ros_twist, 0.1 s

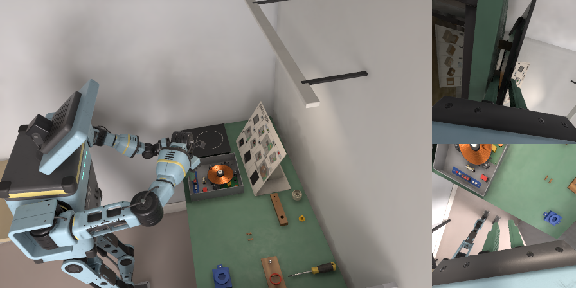R 492 21 309, 2 0 -100, 68 -73 1, 20. L 469 529 29, 100 1 1, -1 2 100, 22. Base. Camera 530 -1022 1454, 6 73 -68, 98 -16 -8

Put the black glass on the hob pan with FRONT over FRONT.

right_twist: {linear: {x: 0.000, y: 0.000, z: 0.000}, angular: {x: 0.00, y: 0.00, z: 0.00}}
right_gripper: {position: 0.020}
left_twist: {linear: {x: 0.039, y: -0.001, z: 0.006}, angular: {x: 0.00, y: 0.00, z: 0.00}}
left_gripper: {position: 0.022}
cmd_vel: {linear: {x: 0.000, y: 0.000}, angular: {z: 0.00}}
